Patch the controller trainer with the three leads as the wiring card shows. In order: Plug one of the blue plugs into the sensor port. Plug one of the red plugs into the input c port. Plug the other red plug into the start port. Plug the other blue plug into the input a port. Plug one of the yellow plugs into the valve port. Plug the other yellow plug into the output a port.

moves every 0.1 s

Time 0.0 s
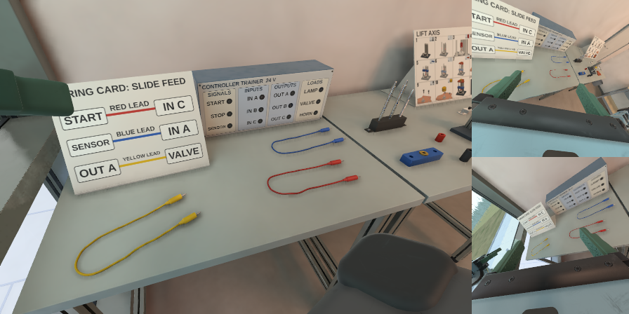C538 R568503298442542569580542542110e641545261 L458521285539545580590462477110e398562229 E463538

hold
hold
B500497498
B500494496
B500491495
B500489494
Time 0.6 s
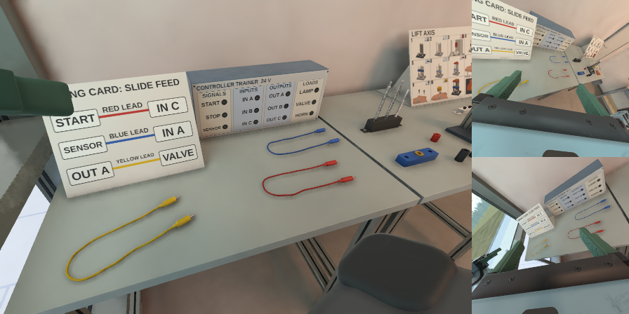C538 R568503298442542569580542542110e640545261 L458521285539545580590462477110e397562229 E463538

B501487492
B501484490
B500481489
B500479488
B500477486
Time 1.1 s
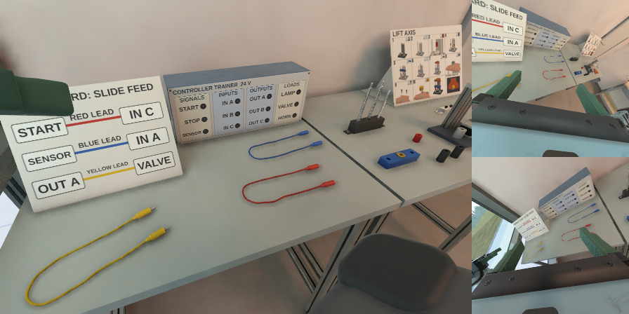C538 R568503298442542569580542542110e639545261 L458521285539545580590462477110e396562228 E463538

B500475485
B501473484
B501471483
B500469481
B500467480
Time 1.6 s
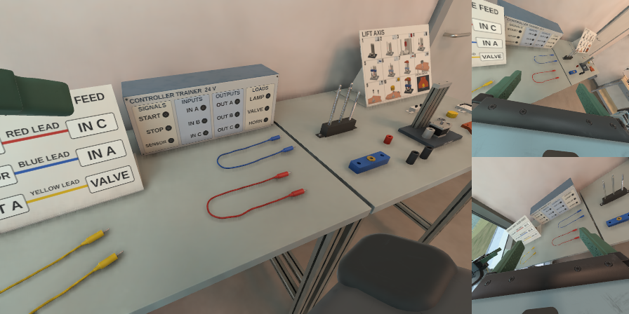C538 R568503298442542569580542542110e639545261 L458521285539545580590462477110e396562227 E463538

B500466480
B500465479
B500464478
B501463478
B501462478
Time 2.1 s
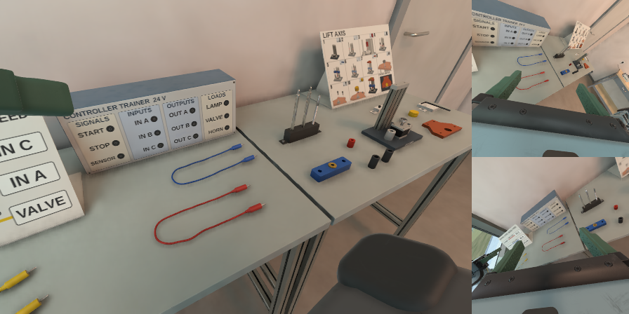C538 R568503298442542569580542542110e639545261 L458521285539545580590462477110e396562227 E463538

B500461477
B500461477
B500461477
B500461476
B500462477
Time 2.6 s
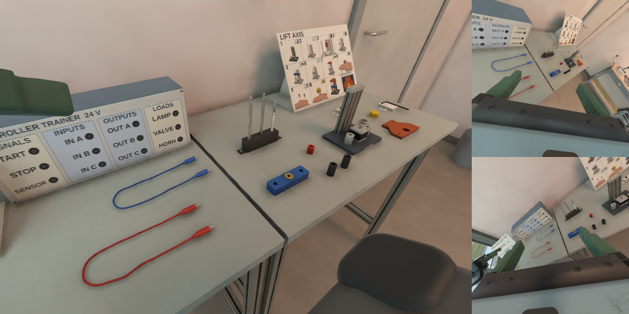C538 R568503298442542569580542542110e638545261 L458521285539545580590462477110e396562227 E463538

B500462477
B501462477
B501463478
B500464479
B500465479
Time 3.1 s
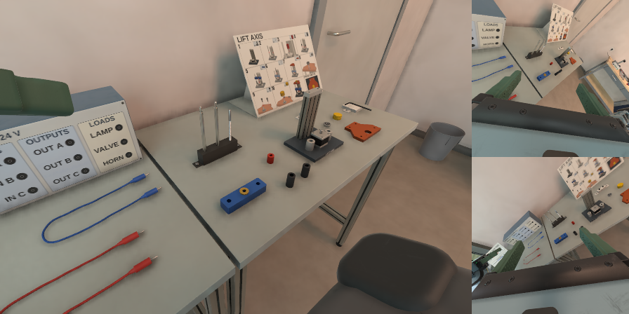C538 R568503298442542569580542542110e639545260 L458521285539545580590462477110e396562227 E463538

B500466480
B500468481
B500470482
B501472483
B501473484
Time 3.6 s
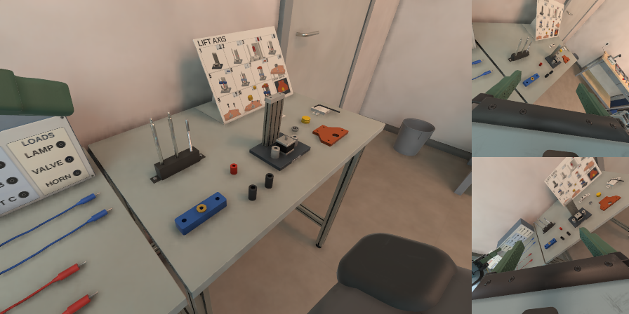C538 R568503298442542569580542542110e641545261 L458521285539545580590462477110e398562229 E463538

B500475485
B500478487
B500481488
B501482489
B501485491
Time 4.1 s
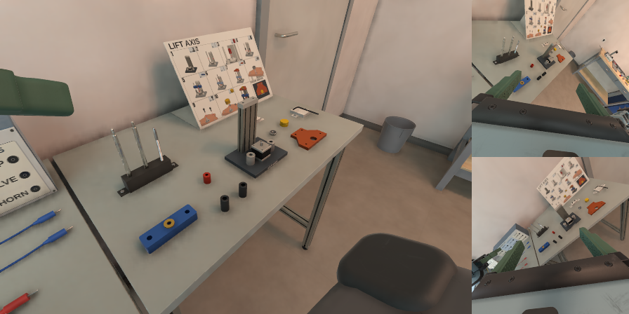C538 R568503298442542569580542542110e640545261 L458521285539545580590462477110e397562228 E463538

B500487493
B500490494
B500493495
B500496497
hold
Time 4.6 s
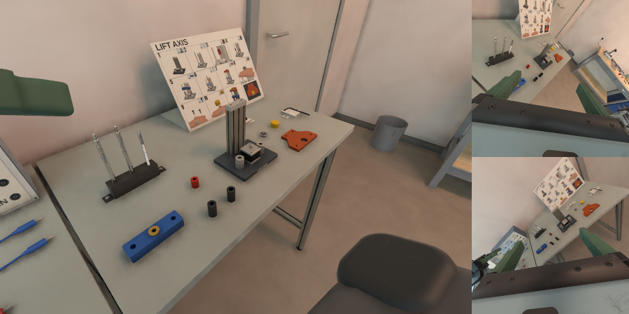C538 R568503298442542569580542542110e640545261 L458521285539545580590462477110e398562229 E463538

hold
hold
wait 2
E501500
E513500
E536499
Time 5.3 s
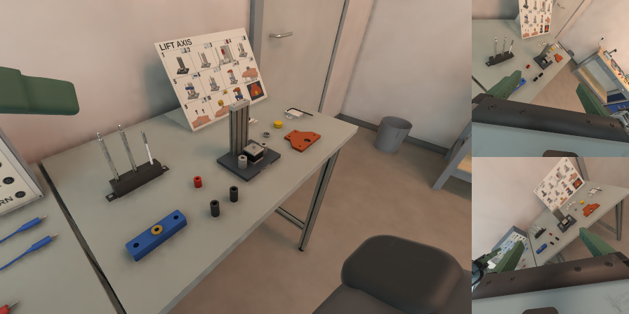C538 R569503297443542570581542541110e641545259 L459521285540545580590462476110e398562231 E463538

E567499
E598498
E624498
E643497
E654497
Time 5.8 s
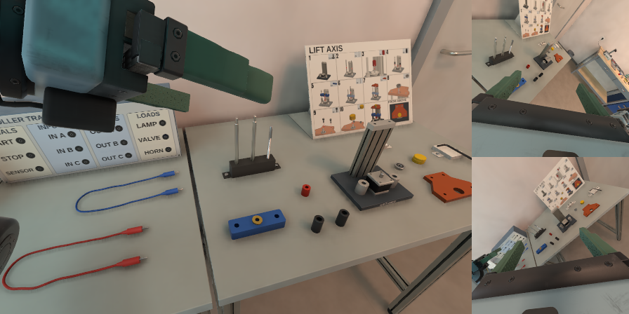C538 R598503243494542590590542487110e635545170 L502521297579545542559462429110e421562288 E499537

E654497
E645497
E627498
E600498
E568499
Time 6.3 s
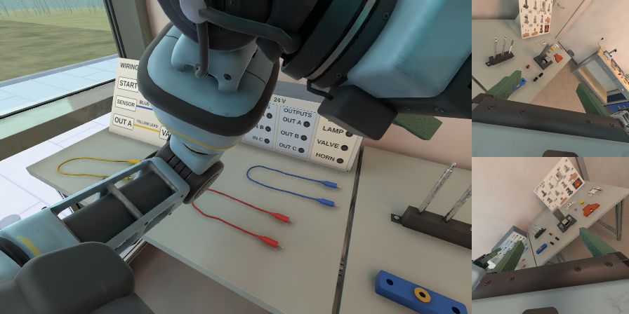C537 R587504173555542572559542431110e567546093 L549521276587545480498462407110e482562323 E540536

hold
hold
hold
hold
hold
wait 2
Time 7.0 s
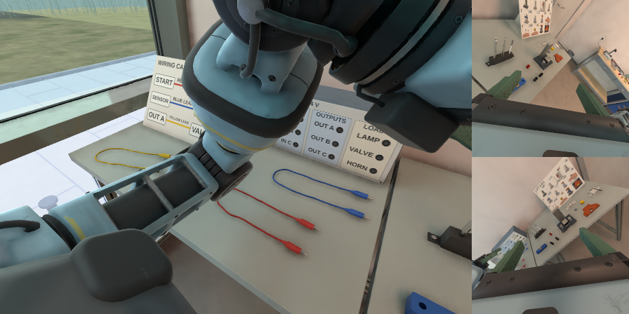C537 R582504166561542567553542426110e555546088 L554521272585545472490462408110e491562324 E545536

Le495496504
Le484488513
Le477482518
Le474477518
L500499499e473475517
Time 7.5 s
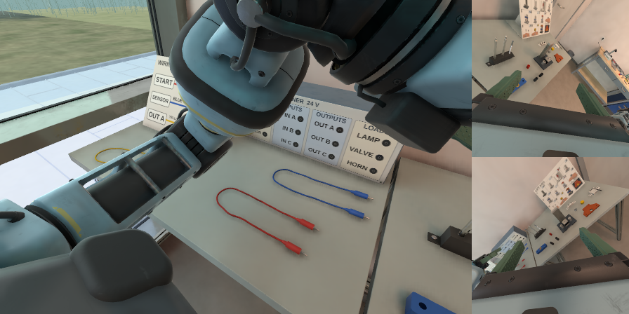C537 R582504166561542567553542426110e555546088 L554521272585545473490463408110e482555331 E545536

Le474474514
Le475477512
Le483484507
hold
hold
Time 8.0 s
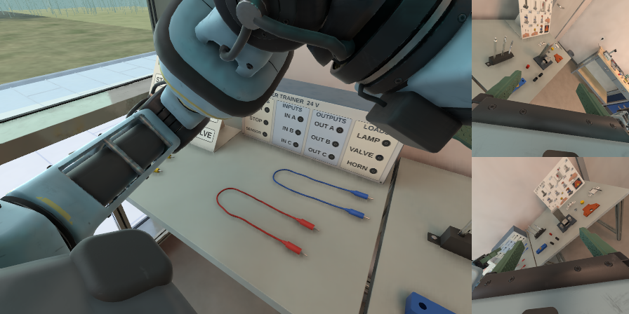C537 R582504166561542567553542426110e555546088 L554521272585545473490462408110e472545336 E545536

hold
L501507509501501500460
L502515520502502501460
L504522531504504502460
L506527539505505502460
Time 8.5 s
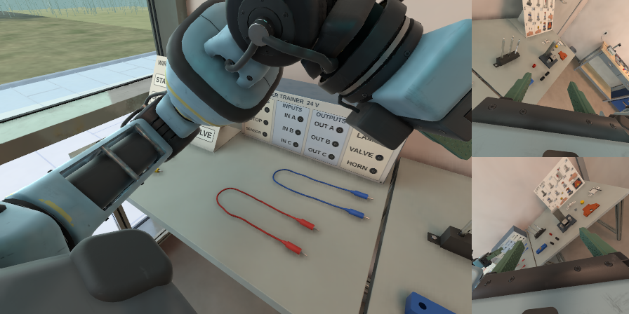C537 R582504166561542567553542426110e555546088 L555529282583548471487466407065e467551337 E545536

L506531545506506503460
L506534548508507503470
L507536550509508503500
L507536550509509503500
L507535550509510503500
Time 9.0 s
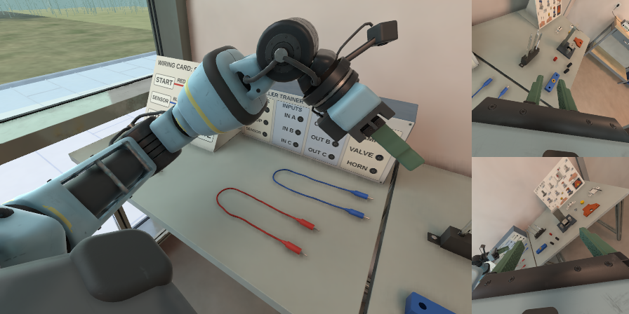C537 R582504166561542567553542426110e555546088 L559548309575557467474479406028e456562338 E545536

L507535550510510503500
L507536550510509503500
L506535549509509503500
L506535548508509503500
L507534545508509502500
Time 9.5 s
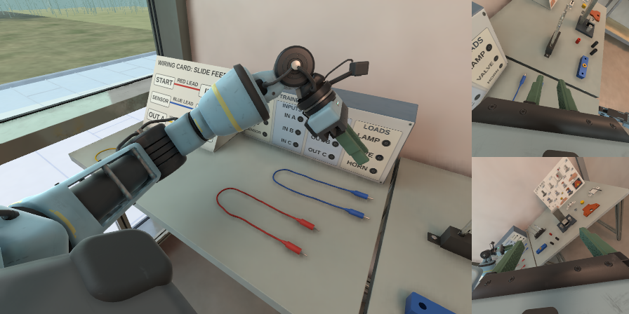C537 R582504166561542567553542426110e555546088 L562566334566566464459491409028e459565337 E545536

L508532540507507502500
L509531532506505502500
L509529523505504501500
L509527514504503500500
L509523506503502500500
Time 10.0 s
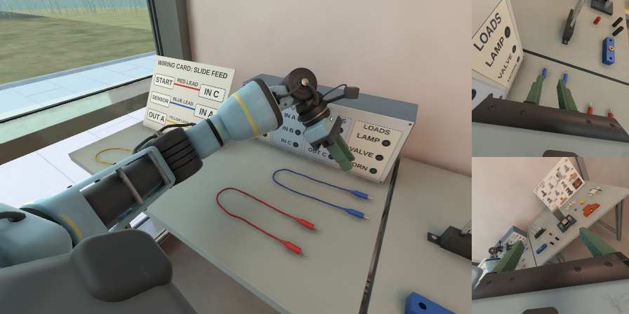C537 R582504166561542567553542426110e555546088 L566583350560571464450499414028e467565335 E545536

L508518500
L505510498
L502505499
L501502499500500500500
hold
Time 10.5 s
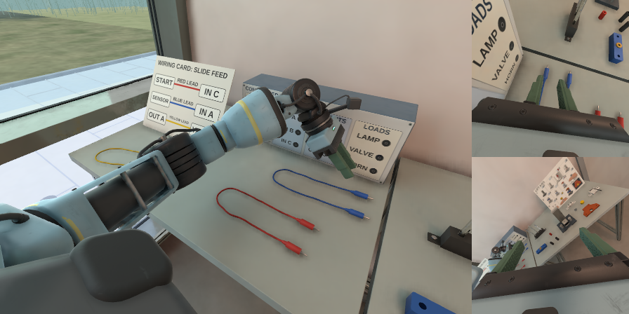C537 R582504166561542567553542426110e555546088 L568589350560572465449500414028e469567334 E545536

L500500500
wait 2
L506506499500501500500
L512513497
L516518495
L516519495500501500500
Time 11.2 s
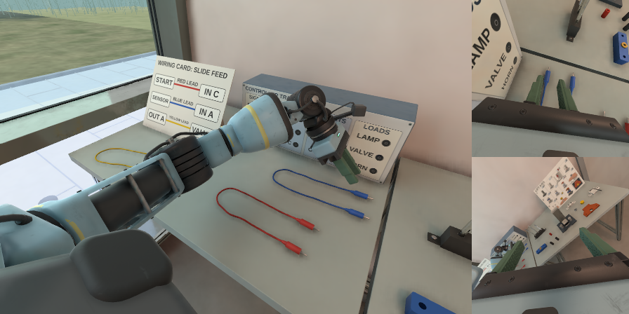C537 R582504166561542567553542426110e555546088 L573594349559572464448500415028e473568332 E545536

L514519495
L511518497
L507516498
L504513499
L502509499
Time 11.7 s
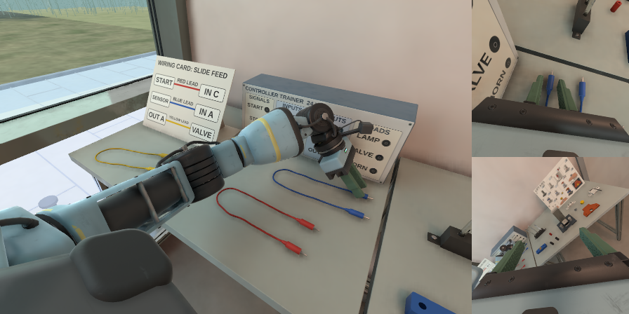C537 R582504166561542567553542426110e555546088 L578603347559572463447500415028e479571329 E545536

L501506499
hold
L500501500
hold
hold
L500502500
L500503500
L500504500
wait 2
L500504500500500501472
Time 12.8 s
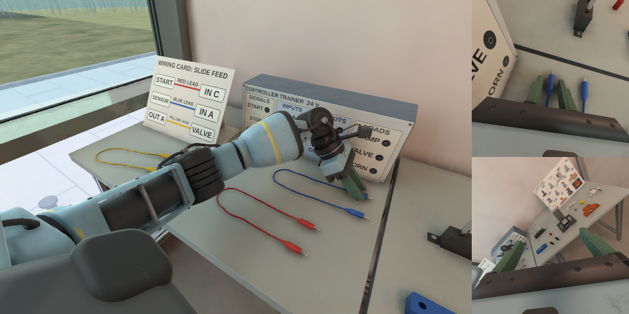C537 R582504166561542567553542426110e556546088 L578605347560572464447501415028e479572329 E545536

hold
hold
hold
hold
hold
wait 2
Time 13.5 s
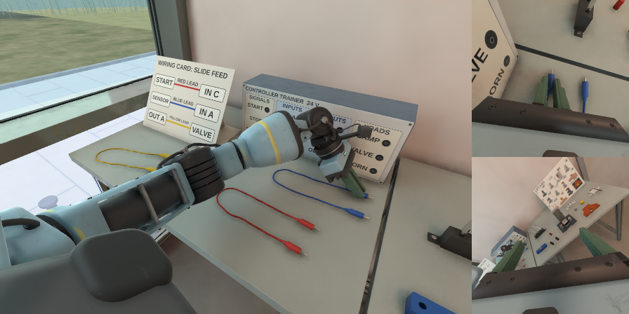C537 R582504166561542567553542426110e556546088 L578605347560572464447501415011e479572329 E545536

L498493496
L495481493500498501500
L492466494500493500500
L487458496500488500500
L483454503500483500500
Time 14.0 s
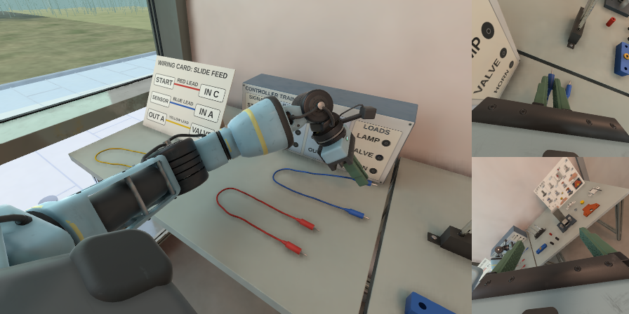C537 R582504166561542567553542426110e555546088 L574589345564572473460501408011e470570333 E545536

L478456511499481500500
L469466519499479500500
L462477526500478500500
L457486530500477500500
L455493531499475500500
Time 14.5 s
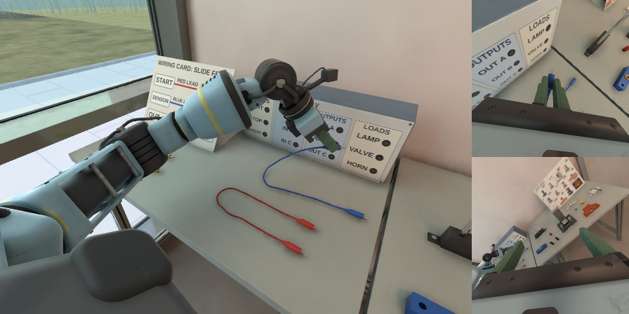C537 R582504166560542567553542426110e555546088 L554575358570572501502500400011e449564338 E545536

L455497531499475500500
L454498532500475501500
L453500532500474501500
L453503531500475500500
L453508531500476500500
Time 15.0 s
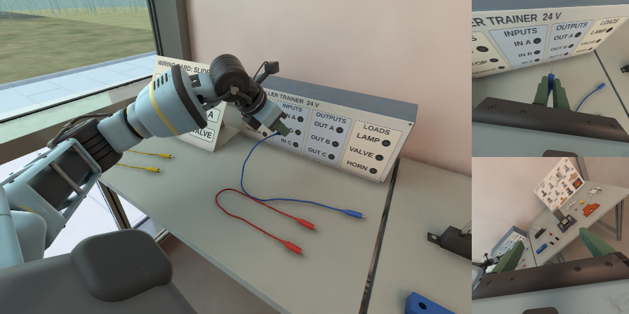C537 R582504166561542567553542426110e555546088 L528575375561572534548500412011e426562337 E545536

L455514529500477500500
L462524525500478500500
L470532522500480500500
L480534520500484501500
L490532519500487500500
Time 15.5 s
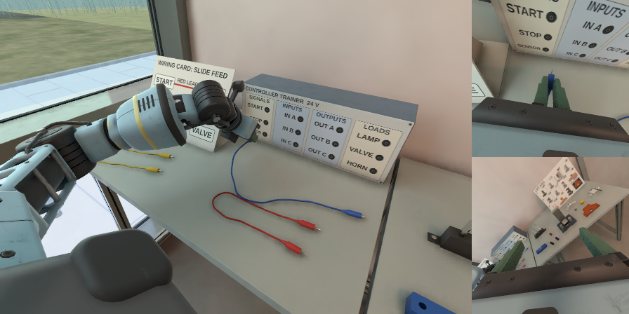C537 R582504166561542567553542426110e556546088 L511588387546572552575500434011e414563333 E545536

L500525519500490500500
L506517519500492500500
L508510517
L507506513
L504503507
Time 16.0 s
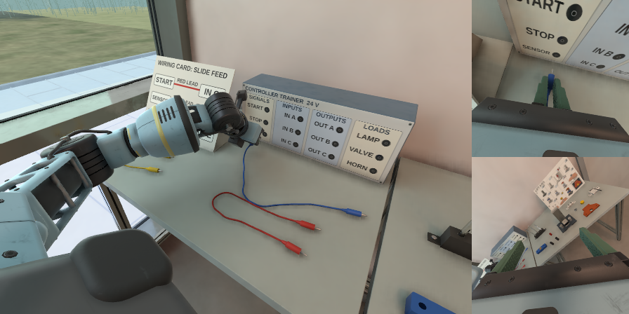C537 R582504166561542567553542426110e555546088 L514597397540572557582500443011e421568334 E545536

L502501503
L501500501
hold
hold
L505501506
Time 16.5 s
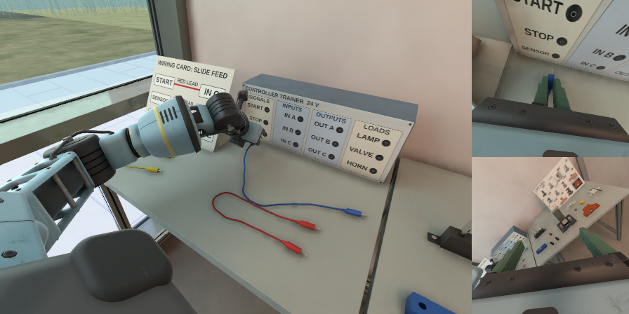C537 R582504166561542567553542426110e555546088 L514597398540572557582500443011e422569335 E545536

L510501512500501500500
L512500513
L509500511e512498503
L506500508
L504500506
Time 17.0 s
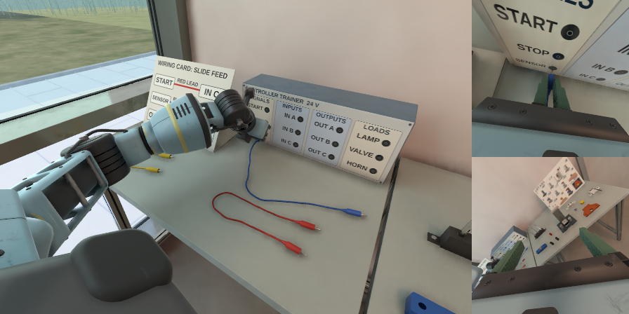C537 R582504166561542567553542426110e555546088 L519598404540572557582500442011e429569336 E545536

L504500504
L503500504
L503500503
hold
L502500502
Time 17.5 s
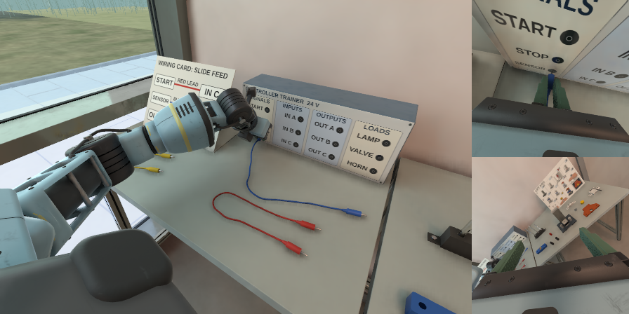C537 R582504166561542567553542426110e556546088 L520598405540572557582500442011e431569336 E545536

hold
hold
hold
L503500503
L505500505
L506500507
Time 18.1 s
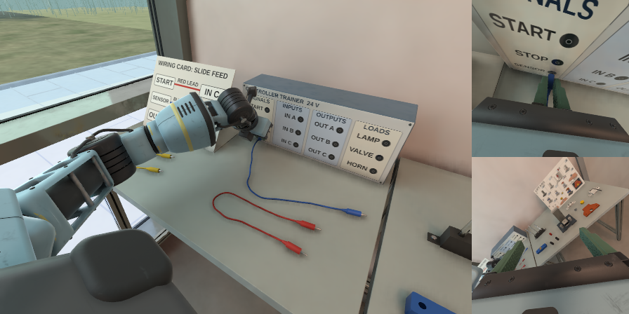C537 R582504166561542567553542426110e556546088 L521598406540572557582500442011e433569337 E545536

L506500508501501499500
L506501508
L505500506
hold
hold
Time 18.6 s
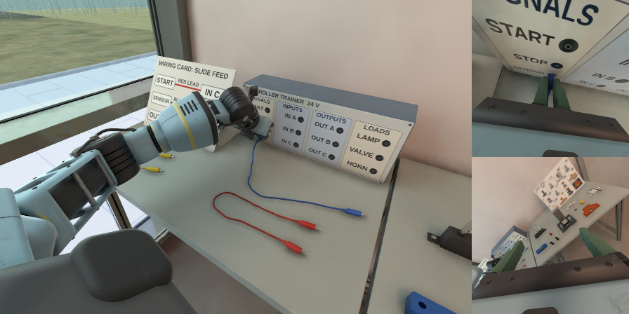C537 R582504166561542567553542426110e556546089 L522598407540573556581500442011e434569337 E545536

L503500504
L502500502
L501500500
L500500499
hold
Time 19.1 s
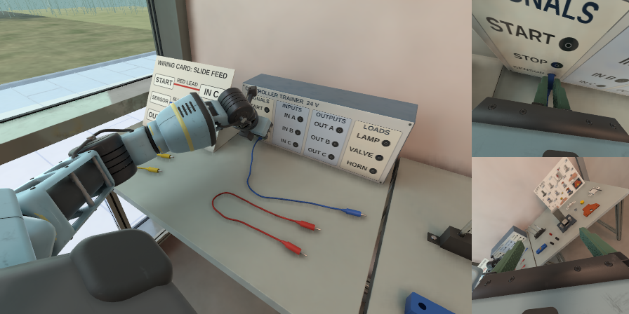C537 R582504166561542567553542426110e555546088 L521598407541571557581500442011e433569336 E545536

hold
L501500499500500500516
hold
hold
L499500500
hold
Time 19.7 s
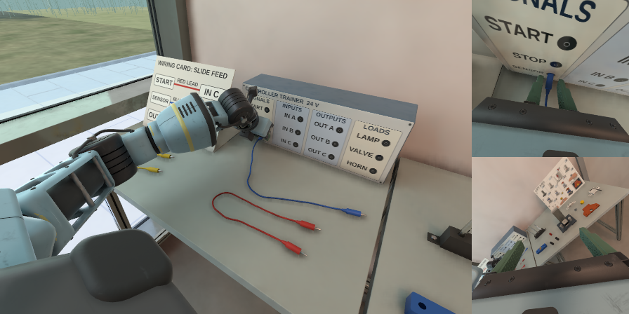C537 R582504166561542567553542426110e555546088 L521598406541571557581500442027e433569336 E545536

hold
hold
L495492494
L490482486500501500500
L485474478500505500500
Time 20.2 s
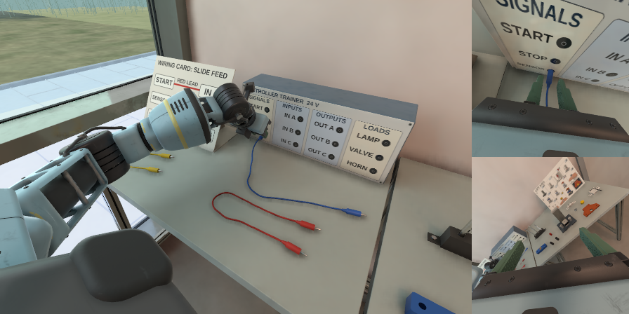C537 R582504166561542567553542426110e555546088 L518592402542571556580500441027e429568336 E545536

L483470471500510501500
L488472460499518501500
L496479451499524501500
L503487449499527501500
L508494450499528501500
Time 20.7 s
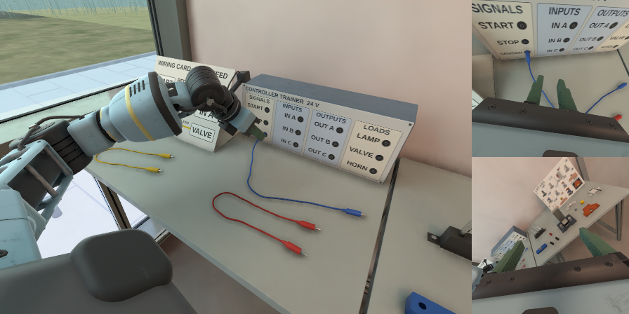C537 R582504166561542567553542426110e556546088 L515581378559573536552501414027e413561333 E545536

L511498452499528501500
L511500453499528501500
L512500453499527501500
L512501453499527501500e504500502
L512502453500527501500
